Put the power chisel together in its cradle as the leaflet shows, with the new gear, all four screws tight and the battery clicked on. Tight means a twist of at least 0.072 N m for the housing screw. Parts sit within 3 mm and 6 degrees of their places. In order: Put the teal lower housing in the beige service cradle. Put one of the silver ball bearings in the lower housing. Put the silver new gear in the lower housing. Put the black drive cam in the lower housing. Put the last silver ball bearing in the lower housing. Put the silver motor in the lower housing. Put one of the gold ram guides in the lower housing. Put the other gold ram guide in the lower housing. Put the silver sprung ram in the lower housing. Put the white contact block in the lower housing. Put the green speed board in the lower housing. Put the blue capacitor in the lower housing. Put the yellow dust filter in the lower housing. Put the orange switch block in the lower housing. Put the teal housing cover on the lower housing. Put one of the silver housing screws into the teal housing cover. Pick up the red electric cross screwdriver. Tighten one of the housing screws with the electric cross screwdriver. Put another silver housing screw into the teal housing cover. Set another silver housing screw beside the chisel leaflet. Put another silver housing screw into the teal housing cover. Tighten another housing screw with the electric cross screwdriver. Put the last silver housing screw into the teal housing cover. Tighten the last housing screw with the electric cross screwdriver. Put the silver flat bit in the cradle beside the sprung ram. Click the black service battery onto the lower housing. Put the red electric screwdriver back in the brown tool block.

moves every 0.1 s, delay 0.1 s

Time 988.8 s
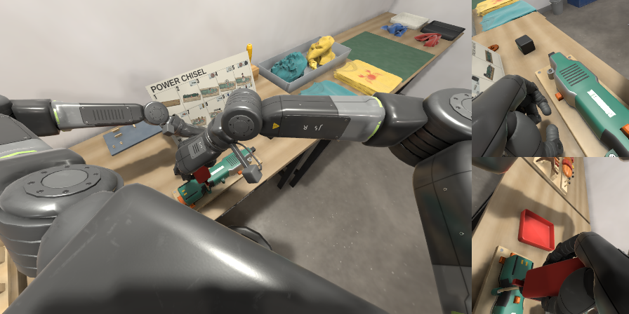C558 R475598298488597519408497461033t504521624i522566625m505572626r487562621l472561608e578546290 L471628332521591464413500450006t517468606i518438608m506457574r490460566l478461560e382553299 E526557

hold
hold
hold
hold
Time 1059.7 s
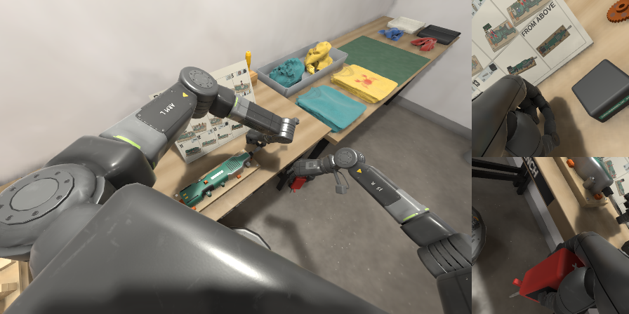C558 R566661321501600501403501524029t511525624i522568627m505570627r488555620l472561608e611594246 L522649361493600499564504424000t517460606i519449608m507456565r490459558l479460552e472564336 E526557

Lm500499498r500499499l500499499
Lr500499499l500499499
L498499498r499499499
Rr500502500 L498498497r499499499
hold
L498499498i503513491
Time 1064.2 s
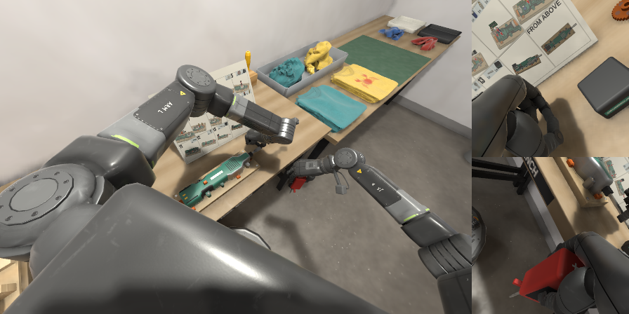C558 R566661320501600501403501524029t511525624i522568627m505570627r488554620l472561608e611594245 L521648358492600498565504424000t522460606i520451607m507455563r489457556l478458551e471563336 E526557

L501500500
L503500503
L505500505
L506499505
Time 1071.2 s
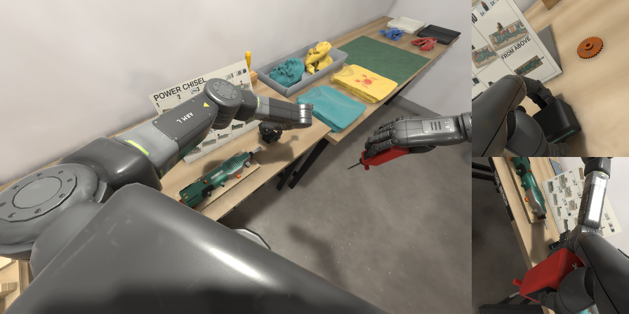C558 R598591310502598521404496526029t511525624i522568627m505570627r488554620l472561608e631565225 L539646373500600501571500430059t515490625i524416626m506416626r490460566l479461560e488567330 E526557

Li500501500m500503500r500500499l500500499
Lt501484498i500507499m500508498r500500497l500500498
L499499499t500498500i500504500m500504500r500500499l501500500
Lt500497500i500505500m500505500r500500501
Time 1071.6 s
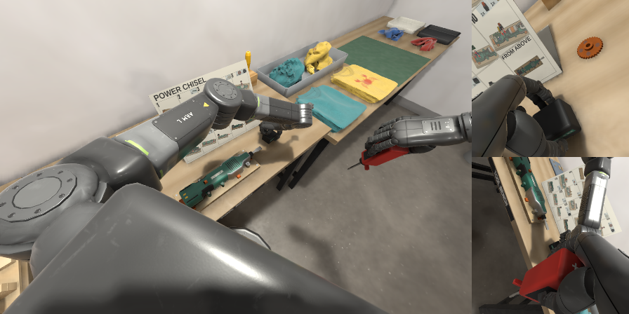C558 R598591310502598521404496526029t511525624i522568627m505570627r488554620l472561608e631565225 L539646373500600501571500430044t515481624i524421625m506422625r490460565l479461559e488567330 E526557

L499499499i500501500m500500501l500500501
Lt501484497i499508499m500506498r500500499l500500499
Lt502470492i499514497m500513496r500500497l500500497
Lt503465488i499518496m500517495
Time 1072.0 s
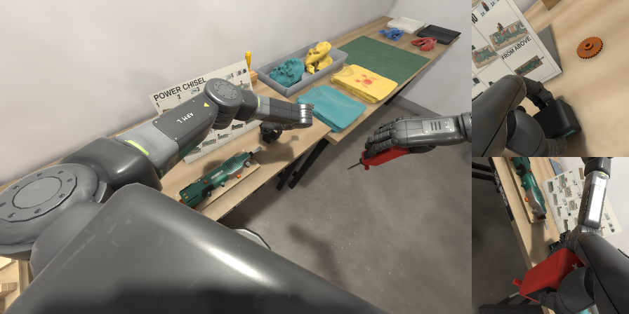C558 R598591310502598521404496526029t511525624i522568627m505570627r488554620l472561608e631565225 L539646373500600500571500430041t515479624i523423625m506423625r490460564l479461558e488567329 E526557

Lr500500497l501500497
Lt503465488i498520496m499518495r500500497
Ll501499498
Lr500500497l500500498
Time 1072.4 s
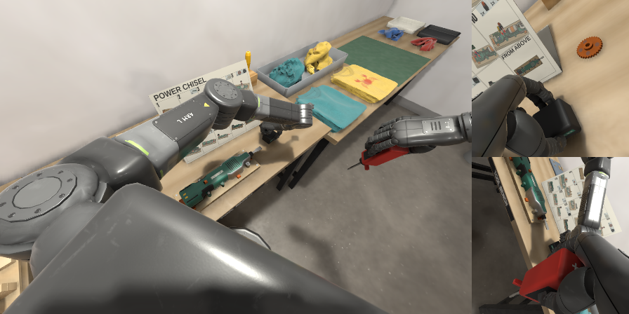C558 R598591310502598521404496526029t511525624i522568627m505570627r488554620l472561608e631565225 L539646373500600501571500430040t515479624i524424625m506424625r490460561l480460555e488567329 E526557

hold
L498498499r500499497l500500498
L498493499
L498487499
L498481500r500499498l500499499
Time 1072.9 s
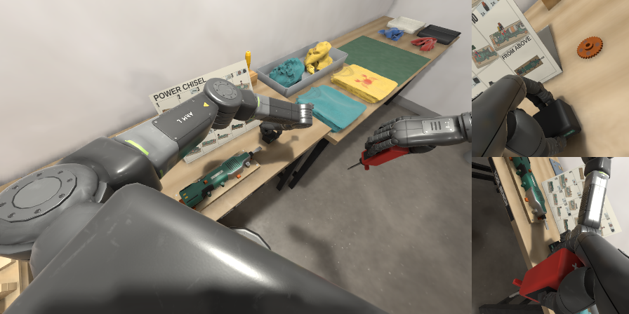C558 R598591310502598521404496526029t511525624i522568627m505570627r488554620l472561608e631565225 L539644372500600501571500430040t515479624i523424625m506424625r490459558l479460553e487566330 E526557

L498477500
L499474501e498484504
L499474500t504464487r499499499l500499499
L499474499
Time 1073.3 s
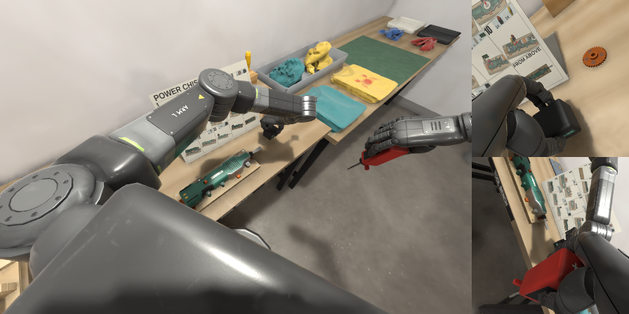C558 R598591310502598521404496526029t511525624i522568627m505570627r488554620l472561608e631565225 L539635373500600501571500430040t515479624i523424625m506424625r490458556l479459552e485559332 E526557

L500474498
L499474499
L499476500
L499481500
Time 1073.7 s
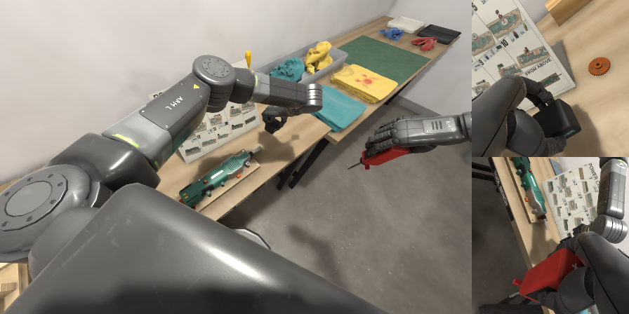C558 R598590310502598521404496526029t511525624i522568627m505570627r488554620l472561608e631565225 L539625373500600501571500430040t515479624i523424625m506424625r490458556l478459551e483554333 E526557

L499488500
L499493500
hold
hold
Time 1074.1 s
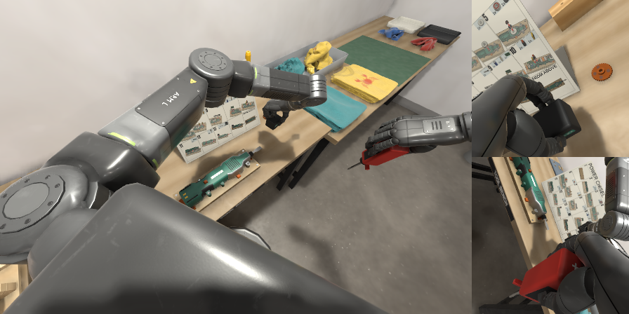C558 R598590310502598521404496526029t511525624i522568627m505570627r488554620l472561608e631565225 L540621373500600500571500430040t515479624i523424625m506424625r490458556l478459551e483552334 E526557

hold
B500499502
B500494508
B501488518
B502481528
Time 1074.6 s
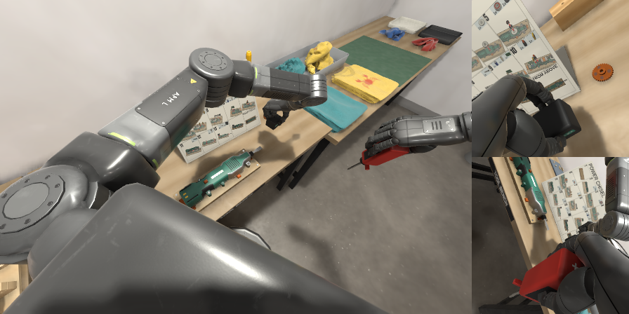C558 R599590310502598521404497526029t511525624i522568627m505570627r488554620l472561608e633565224 L540621373501600500571500430040t515479624i523424625m506424625r490458556l478459551e485553333 E526557

B502474536
B502468545
B503463553
B504459559
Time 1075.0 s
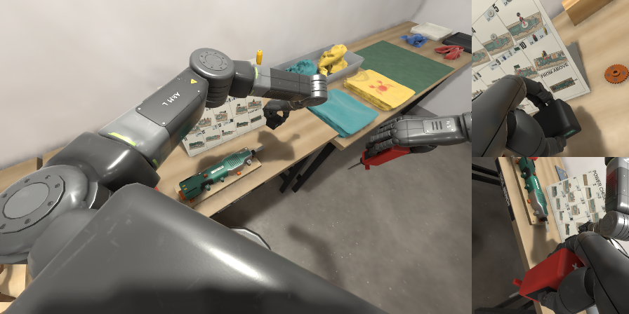C558 R598590310502598521404496526029t511525624i522568627m505570627r488554620l472561608e634565226 L540621373500600500571500430040t515479624i523424625m506424625r490458556l478459551e484553332 E526557

B505453567
B506450572
B506447577
B506445580
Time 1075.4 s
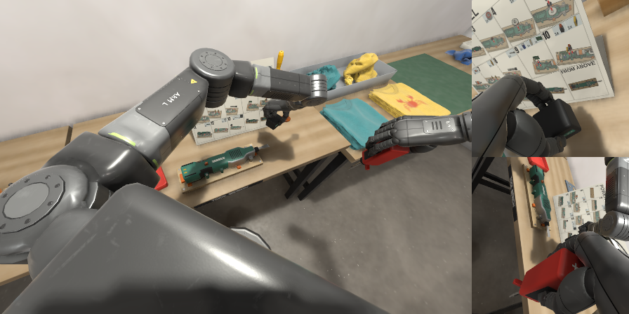C558 R598590310502598521404496526029t511525624i522568627m505570627r488554620l472561608e632565225 L540621373500600500571500430040t515479624i523424625m506424625r490458556l478459551e484553334 E526557

B507443582
B507442583
B507442583
B507444581
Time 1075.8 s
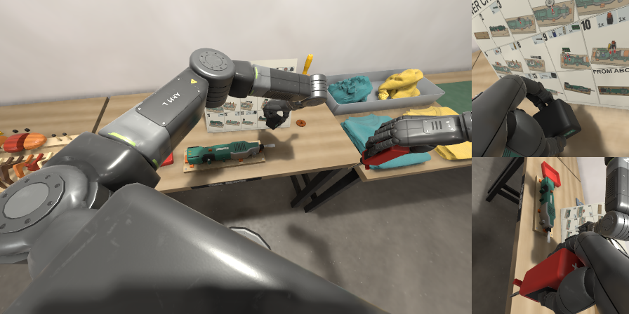C558 R598590311502598521404496526029t511525624i522568627m505570627r488554620l472561608e634565228 L540621373500600501571500430040t515479624i523424625m506424625r490458556l478459551e483553332 E526557

B507445580
B506447577
B505450572
B505454567
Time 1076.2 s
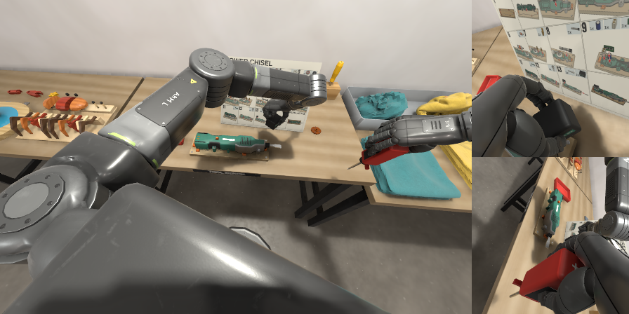C558 R598591311502598521404496526029t511525624i522568627m505570627r488554620l472561608e634565228 L540621373500600500571500430040t515479624i523424625m506424625r490458556l478459551e483553332 E526557

B504459560
B503463553
B503468545
B503474537
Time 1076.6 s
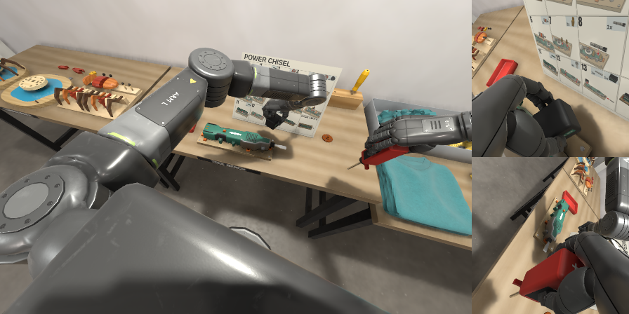C558 R598590311502598521404496526029t511525624i522568627m505570627r488554620l472561608e631565225 L539621373500600500571500430040t515479624i523424625m506424625r490458556l478459551e483553334 E526557

B502481528
B500487519
L497498499 B500494509
hold
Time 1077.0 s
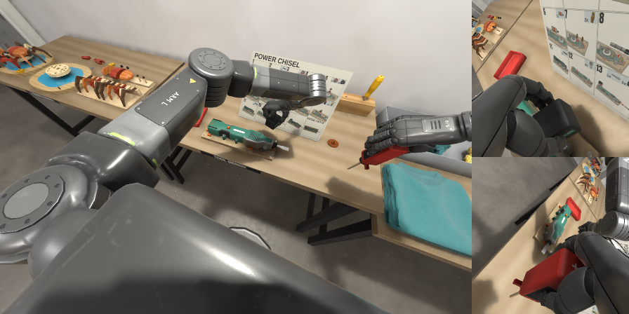C558 R597591310502598521404496526029t511525624i522568627m505570627r488554620l472561608e630565225 L539621373500600500571500430040t515479624i523424625m506424625r490458556l478459551e482552334 E526557

hold
hold
hold
hold
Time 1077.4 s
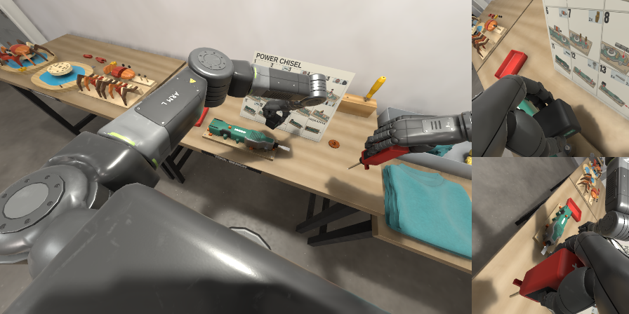C558 R598590310502598521404497526029t511525624i522568627m505570627r488554620l472561608e632565225 L540621373500600500571500430040t515479624i523424625m506424625r490458556l478459551e484553333 E526557

hold
hold
hold
L491498500500504500500
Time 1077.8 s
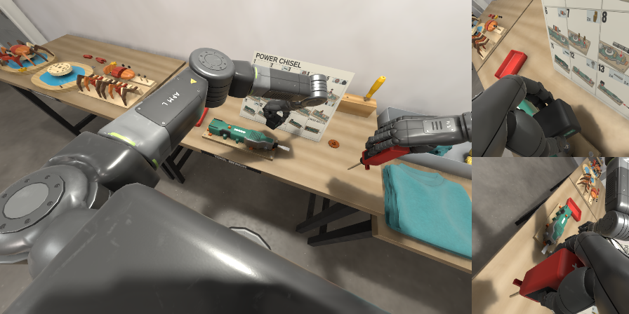C558 R598591310502598521404496526029t511525624i522568627m505570627r488554620l472561608e631565225 L540621373500600500571500430040t515479624i523424625m506424625r490458556l478459551e483553334 E526557

L484497500500508500500
L476496501500511500500
L472496501500513499500
L469496501500515499500
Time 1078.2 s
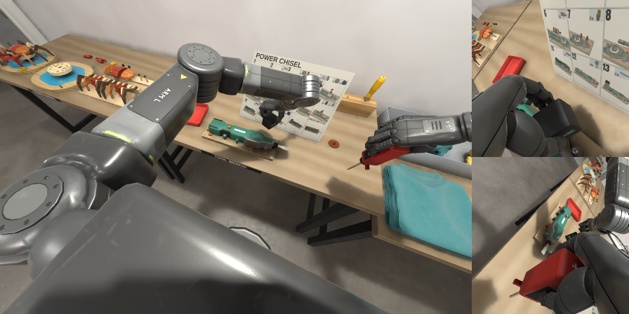C558 R598590310502598521404496526029t511525624i522568627m505570627r488554620l472561608e631565225 L531621373501600501560500420040t515479624i523424625m506424625r490458556l478459551e471550338 E526557

L468497501500515500500
R499498499 L469497501500515500500e462490506
L470497501500514500500
L470497501500514500500
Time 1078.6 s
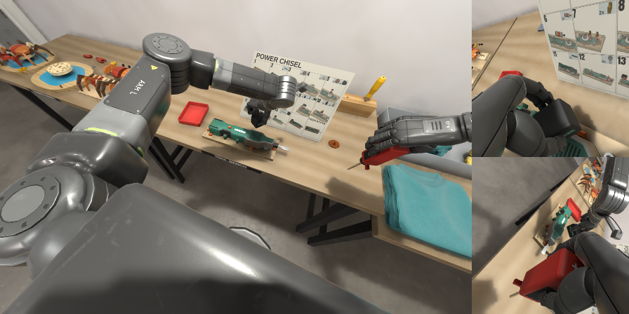C558 R598591310502598521404496526029t511525624i522568627m505570627r488554620l472561608e632565224 L521621374501600501544500410040t515479624i523424625m506424625r490458556l478459551e454547340 E526557

L468499501499515500500
L468497501500515500500
L468497502500515500500
L469498502500515500500e462495493
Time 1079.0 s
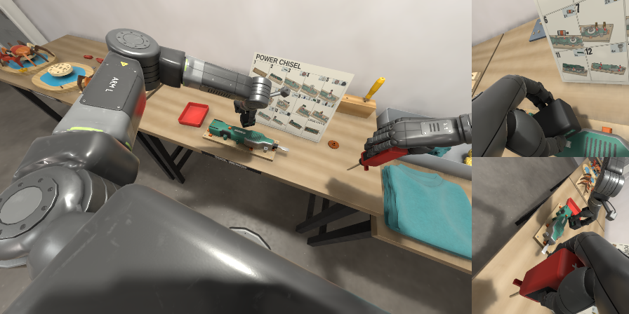C558 R598592310502598521404496526029t511525624i522568627m505570627r488554620l472561608e632565224 L508621374501600500524500403040t515479624i523424625m506424625r490458556l478459551e437546339 E526557

L469499503500515499500
L471499504500514499500
L472500507500514499500
L472500508500515499500
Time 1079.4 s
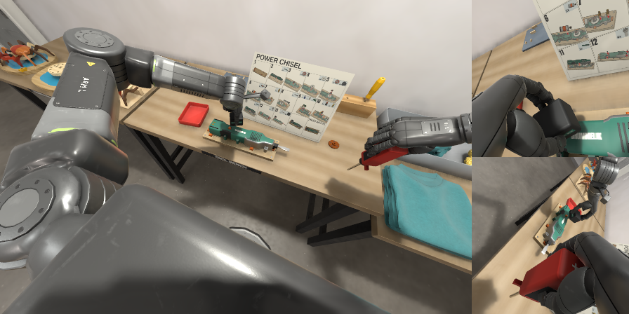C558 R598591310502598521404496526029t511525624i522568627m505570627r488554620l472561608e632565224 L495621376502600500500500400039t515479624i523424625m506424625r490458556l478459551e421545334 E526557

L471501506500515499500
L472501506500515499500
L473502506500515499500e473499484
L473503507501514499500
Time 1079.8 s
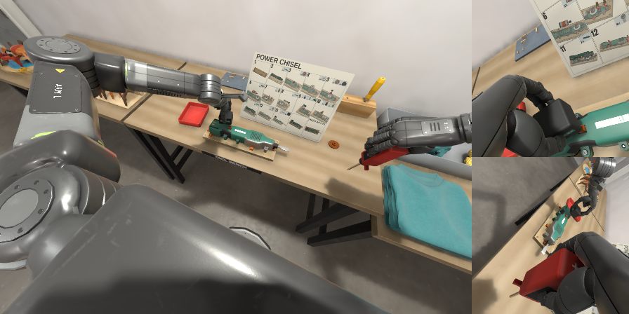C558 R599591310502598521404496526029t511525624i522568627m505570627r488554620l472561608e632565225 L485622379503600499480500402039t515479624i523424625m506424625r490458556l478459551e408545327 E526557

L474505506500514499500
L481506505500510500500
L490508503500505500500
L496506501500502500500
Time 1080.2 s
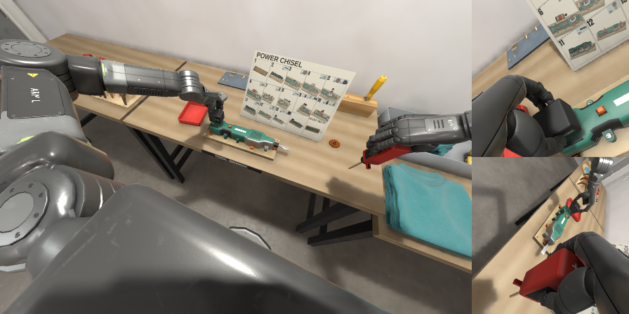C558 R599590310502598521404497526029t511525624i522568627m505570627r488554620l472561608e632564225 L476623381503600499464500407039t515479624i523424625m506424625r490458556l478459551e402545323 E526557

hold
hold
L500497498501500500500t503465488i498520495r500499500
hold
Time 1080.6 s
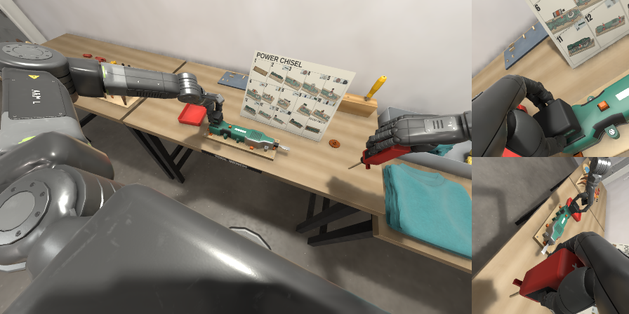C558 R599590310502598521404497526029t511525624i522568627m505570627r488554620l472561608e632564225 L475625382503600499463500407039t515479624i523424625m506424625r490458556l478459551e401545323 E526557

L500498499
hold
hold
L501499499
hold
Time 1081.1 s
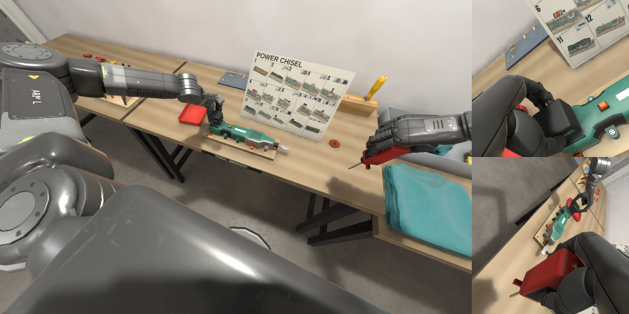C558 R599590310502598521404497526029t511525624i522568627m505570627r488554620l472561608e632564225 L475625382503600500463501407039t515479624i523424625m506424625r490457556l478459551e401545323 E526557

L501498498
hold
hold
hold
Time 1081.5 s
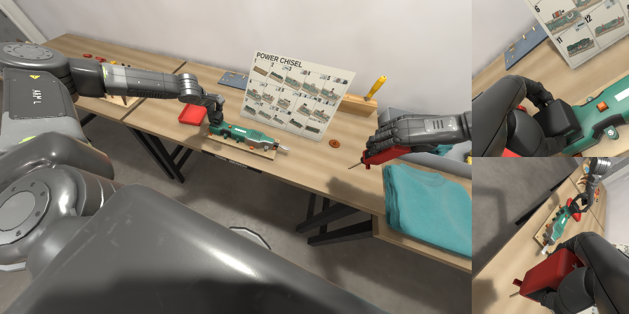C558 R599590310502598521404497526029t511525624i522568627m505570627r488554620l472561608e632564225 L476625381503600500463501407039t515479624i523424625m506424625r490457556l478459551e402545323 E526557

L499500499
L498502498
L498503498
L499503498
L500502499
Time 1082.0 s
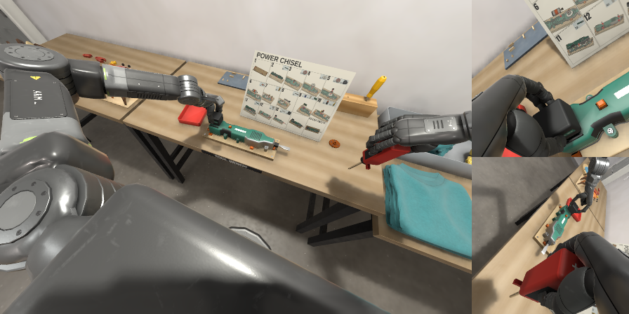C558 R599590310502598521404497526029t511525624i522568627m505570627r488554620l472561608e632564225 L475627381503600499463501407039t515479624i523424625m506424625r490457556l478459551e402546323 E526557

L500500499
L500499499
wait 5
L499498498
hold
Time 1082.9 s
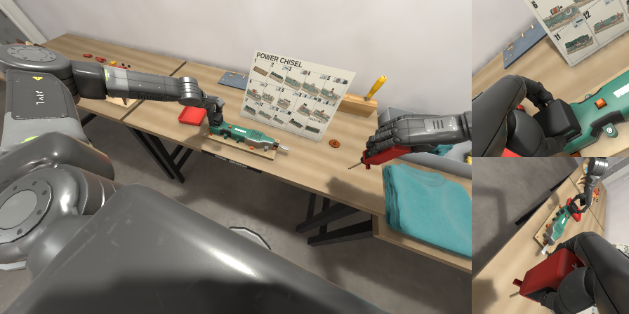C558 R599590310502598521404497526029t511525624i522568627m505570627r488554620l472561608e632564225 L475627381503600500463501407039t515479624i523424625m506424625r490457556l478459551e402546323 E526557

hold
hold
hold
L499499499
hold
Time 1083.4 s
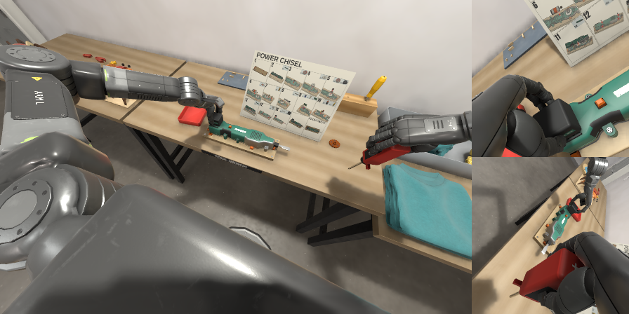C558 R599590310502598521404497526029t511525624i522568627m505570627r488554620l472561608e632564225 L475627381503600500463501407039t515479624i523424625m506424625r490457556l478459551e401547323 E526557

hold
hold
L500499499
L500500499
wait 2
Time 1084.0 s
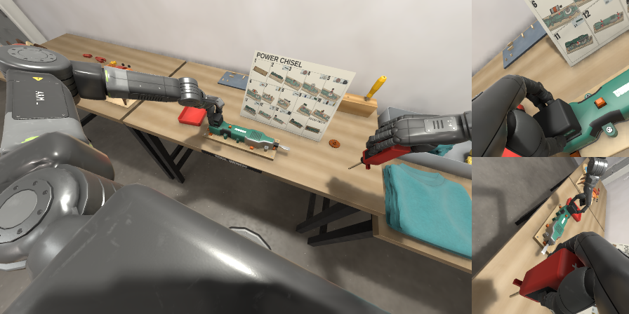C558 R599590310502598521404497526029t511525624i522568627m505570627r488554620l472561608e632564225 L475628381503600500463501407039t515479624i523424625m506424625r490457556l478459551e402547323 E526557

hold
L499499499
L498500499
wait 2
L499500499
L499501499
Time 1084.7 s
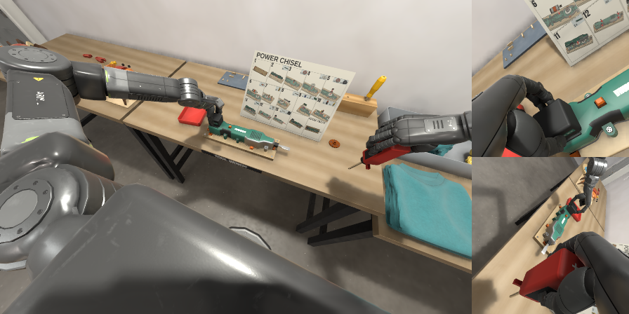C558 R599590310502598521404496526029t511525624i522568627m505570627r488554620l472561608e632564225 L475628381503600500463501407039t515479624i523424625m506424625r490457556l478459551e401547323 E526557

hold
hold
L499501499
L499502499
hold
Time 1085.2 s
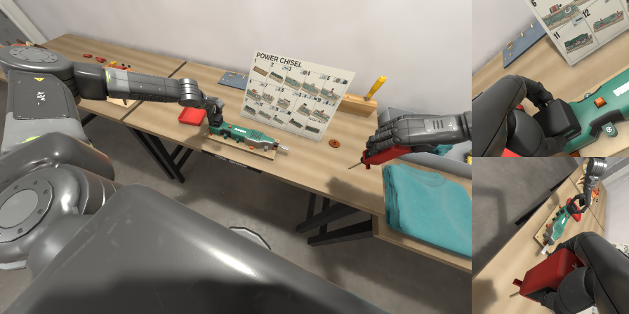C558 R599590310502598521404496526029t511525624i522568627m505570627r488554620l472561608e632565225 L475628381503600500463501407039t515479624i523424625m506424625r490457556l478459551e402547324 E526557

hold
L498502499
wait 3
L498503499
Lt502465488m500517495
hold
hold
L498504499
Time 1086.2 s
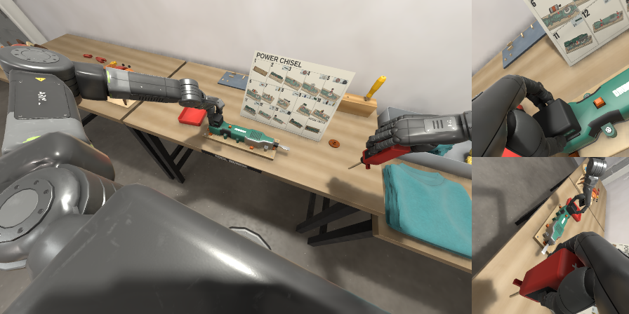C558 R599590311502598521404496526029t511525624i522568627m505570627r488554620l472561608e632565226 L475629382503600500463501407039t515479624i523424625m506424625r490457556l478459551e402547324 E526557

L498505499
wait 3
L497506499
hold
hold
R499498500 L497507499
L497508498
hold
hold
L497509499
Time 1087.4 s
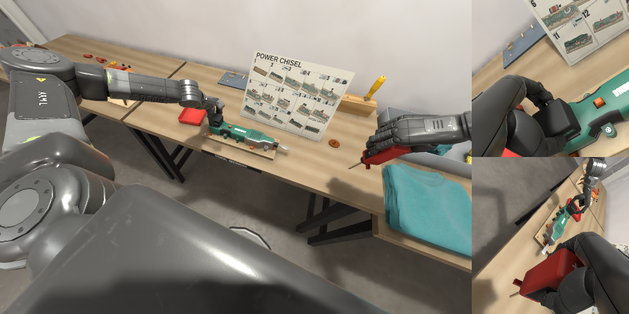C558 R599590311502598521404496526029t511525624i522568627m505570627r488554620l472561608e632565226 L475629382503600500463502407039t515479624i523424625m506424625r490457556l478459551e402547324 E526557

hold
Lt503464487i499518496
hold
hold
L498510499
L498511500
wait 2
